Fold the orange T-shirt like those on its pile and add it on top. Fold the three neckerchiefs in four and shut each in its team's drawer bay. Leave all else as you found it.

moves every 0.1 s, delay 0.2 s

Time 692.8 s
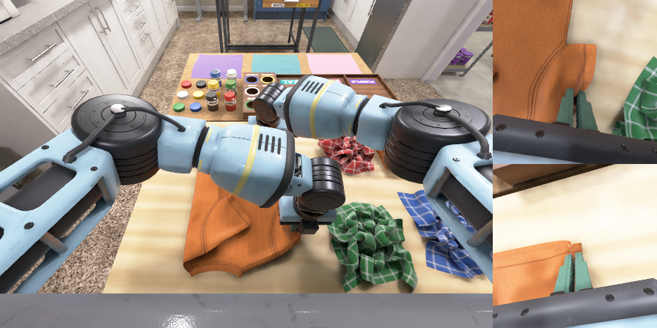C553 R515628369499597526600500501004e566554301 L532628295500600500600500501007e458551298 E500553

R495490498502500498500 L489475499500500497500
R494491498502500498500 L487478500500500497500e479484504
R493491499502500498500 L485481501500500496500
R492491499503500498500 L481483501500500494500
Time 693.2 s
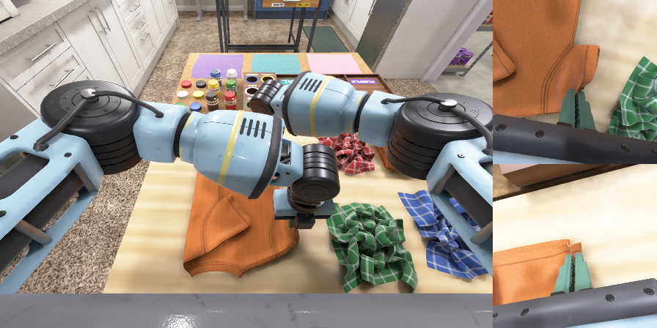C553 R513624368502596530600497501004e566551301 L528618295505600501600495501003e449544300 E500553

R491492499504500497500 L476485500500500493500
R489492499504500496500 L472484501500500492500
R487493499504499496500 L469484502499500492500
R486494500504499496500 L467488501499500492500e452495494
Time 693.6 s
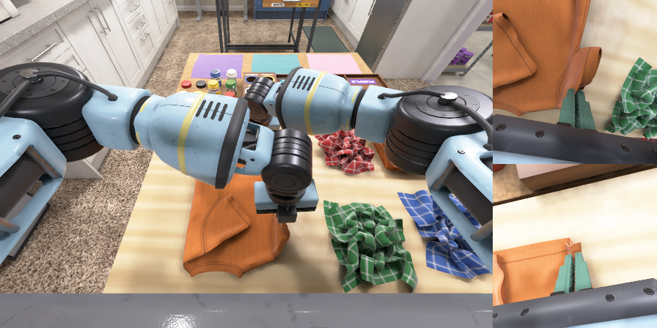C553 R510621368506594534600493501004e563548301 L519611295514599501599486502003e433541300 E500553

R487496500504500496500e483495500 L467494499500500493500
R487499500504500496500 L468499498500500493500
R487500500504499496500 L469504499500500492500
R488506498503499496500 L468511500500500492500
